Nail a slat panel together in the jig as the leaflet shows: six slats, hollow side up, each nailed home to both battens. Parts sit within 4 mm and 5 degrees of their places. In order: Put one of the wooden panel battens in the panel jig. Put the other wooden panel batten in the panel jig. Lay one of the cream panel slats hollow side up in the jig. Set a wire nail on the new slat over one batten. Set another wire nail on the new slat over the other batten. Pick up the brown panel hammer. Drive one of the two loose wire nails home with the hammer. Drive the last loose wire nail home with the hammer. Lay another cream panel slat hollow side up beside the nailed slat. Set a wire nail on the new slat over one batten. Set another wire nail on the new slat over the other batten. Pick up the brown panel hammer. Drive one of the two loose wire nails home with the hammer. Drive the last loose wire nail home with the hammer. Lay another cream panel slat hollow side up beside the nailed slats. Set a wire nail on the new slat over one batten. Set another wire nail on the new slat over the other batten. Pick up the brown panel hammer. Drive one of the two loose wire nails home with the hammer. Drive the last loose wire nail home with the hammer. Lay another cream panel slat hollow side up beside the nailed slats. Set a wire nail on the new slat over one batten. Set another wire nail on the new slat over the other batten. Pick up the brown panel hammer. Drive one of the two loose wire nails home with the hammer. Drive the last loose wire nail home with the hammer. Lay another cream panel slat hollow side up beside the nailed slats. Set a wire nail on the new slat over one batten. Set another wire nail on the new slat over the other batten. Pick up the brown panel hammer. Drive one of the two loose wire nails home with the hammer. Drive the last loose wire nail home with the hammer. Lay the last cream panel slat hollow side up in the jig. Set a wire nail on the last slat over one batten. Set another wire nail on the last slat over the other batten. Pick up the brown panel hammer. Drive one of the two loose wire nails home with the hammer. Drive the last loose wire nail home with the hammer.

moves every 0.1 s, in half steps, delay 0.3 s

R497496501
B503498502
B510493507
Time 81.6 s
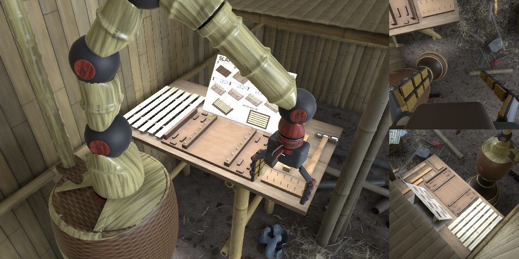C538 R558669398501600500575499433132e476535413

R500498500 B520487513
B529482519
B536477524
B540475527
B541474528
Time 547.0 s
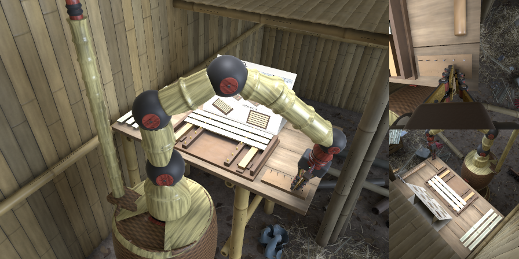C538 R596725453485596522581524446003e519599435

hold
R497486500
R497476500
R497462500
R496454502
R487436512
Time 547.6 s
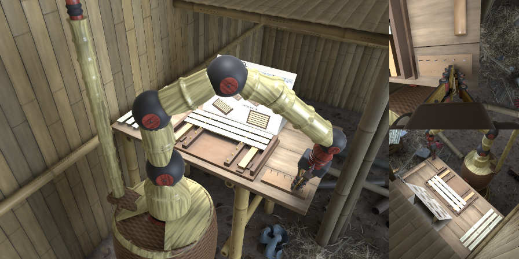C538 R596725453485596522581524446002e519599435

R471426527499498499500
R449446551
R431478572499500499500
R423496581
R423498581501500499500
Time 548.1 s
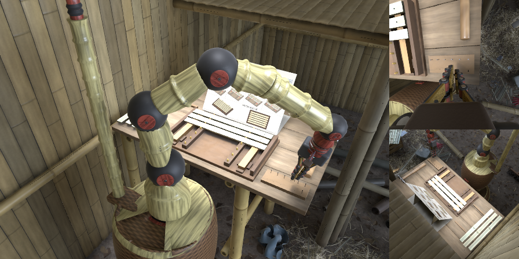C538 R593711456486597521581523447002e511593435

R421498580501500499500
R420498582
R420498582500500500500
R421500580499500499500
R423498581
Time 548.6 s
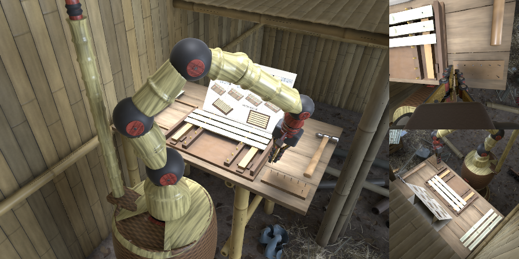C538 R574709476489597520582520446002e495589439

R423498581501500499500
R423498581501500499500
R421498580
R424498580500500500500
R424498580
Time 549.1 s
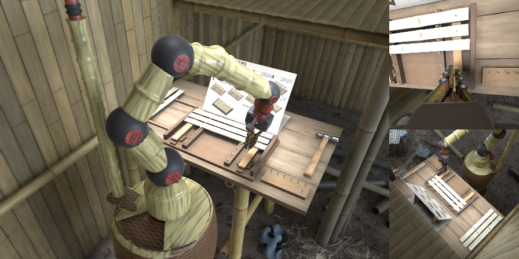C538 R554709498491598518582518446002e484587439

R423500581500500500500
R423498581
R426498581501500499500
R424498580
R424498580
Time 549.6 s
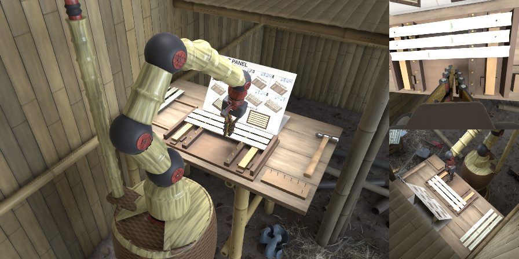C538 R536709517493598517582515445002e480586441

R424498583500500500500
R426498581
R426498581501500499500
R430498577
R436502566500500500500
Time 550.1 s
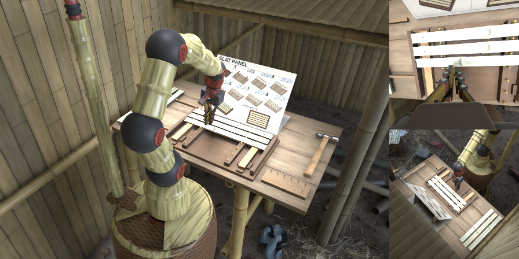C538 R514709541495599516583513445002e481586449

R459512544
R480520522
R495516506
hold
R500498497
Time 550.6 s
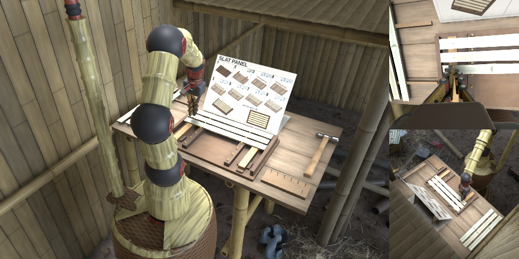C538 R497710559497599514583511445002e480588461

hold
hold
Re498522490
hold
Re498516493
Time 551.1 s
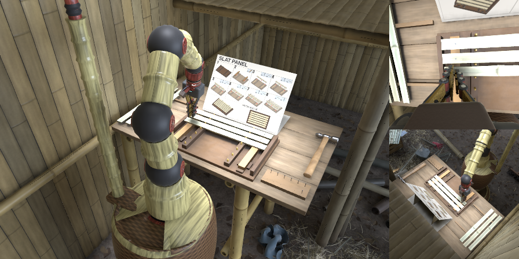C538 R496713560496599515583512445002e480588463

hold
hold
R503500500499500501500
R504504501495500503500
R503508500495500503500
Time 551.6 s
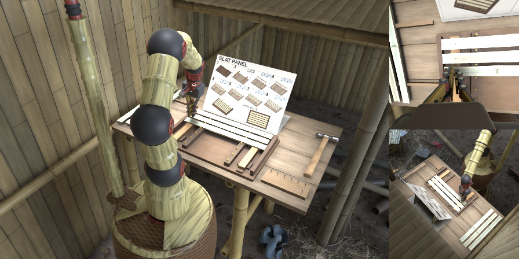C538 R496713560496599515583512445002e480591462

R501508499496500502500
R500506497
R501506496
hold
hold
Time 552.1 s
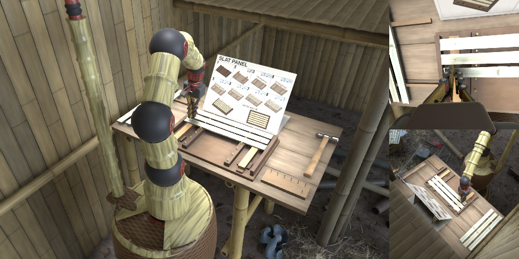C538 R496714561494599512583511445002e481591465

R500506497
hold
hold
hold
hold
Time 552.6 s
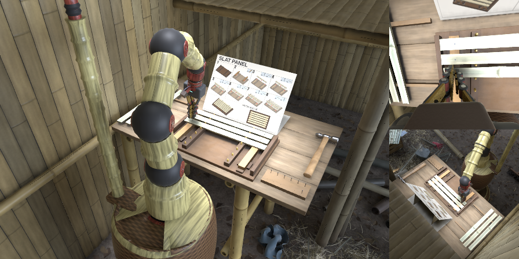C538 R496715561494599511583511445002e481592465

R498508496503500505500
R498510496506500511500
R500512494511500515500
R497514495511500515500
R497514495509500514500
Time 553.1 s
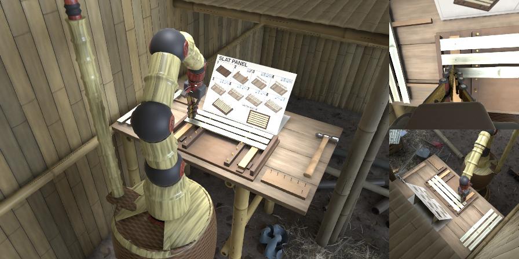C538 R496715561492599513582514445002e481592465

R497514495508500512500
hold
hold
R496514496499500501500
hold
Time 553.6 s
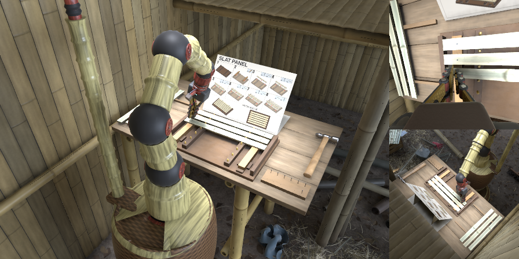C538 R496715561480596521580528447003e483592463

hold
hold
hold
R498516493503500505500
R498516493506500511500
R499518492509500514500
